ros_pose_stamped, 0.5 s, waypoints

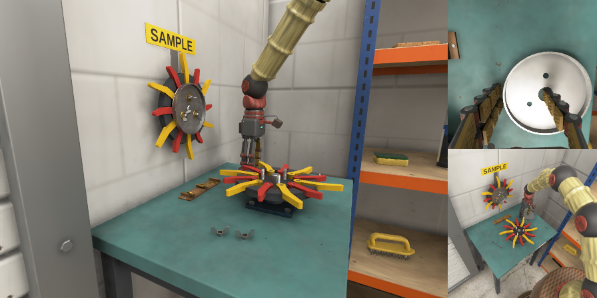R 648 -382 19, 0 0 -100, -10 -100 0, 68. Base. Camera 430 372 260, 39 -90 -21, -92 -39 0
pose: {position: {x: 0.6484, y: -0.3822, z: 0.0192}, orientation: {x: -0.999, y: 0.048, z: 0.001, w: 0.000}}
gripper: {position: 0.0681}
base: {forward: 0.0000, left: 0.0000, turn_left: 0.000}

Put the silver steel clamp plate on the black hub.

pose: {position: {x: 0.6485, y: -0.3820, z: 0.0177}, orientation: {x: -0.999, y: 0.046, z: 0.002, w: 0.001}}
gripper: {position: 0.0565}
base: {forward: 0.0000, left: -0.0001, turn_left: 0.000}
